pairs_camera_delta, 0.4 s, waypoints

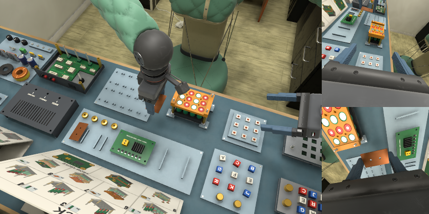R -14 -18 688, 1 52 85, -39 79 -48, 66. L 301 13 642, -84 -8 53, 38 -80 48, 96. Base. Camera 698, -1 -52 -86

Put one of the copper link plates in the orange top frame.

R: position x=+71 y=-32 z=+12 rotation rx=+0.2 ry=-0.5 rz=-1.3 grip=-10 | L: position x=+0 y=+0 z=+0 | base forward=+0 left=+0 turn_left=+0.0
